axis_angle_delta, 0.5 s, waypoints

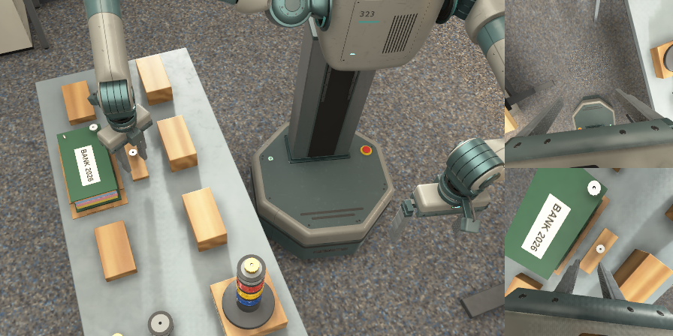R 278 -659 852, 0 0 -100, -65 76 0, 44. L 639 -27 1026, 0 0 -100, 0 -100 0, 128. Base. Camera 1058 -482 1986, -54 10 -84, 12 99 4

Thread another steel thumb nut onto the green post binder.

right position: -4.7 -0.9 -0.8; rotation: 0.00 -0.01 1.00 22.3
left position: 0.0 0.0 0.0; rotation: -0.73 -0.68 0.04 0.1
base: 0.0 0.0 0.0
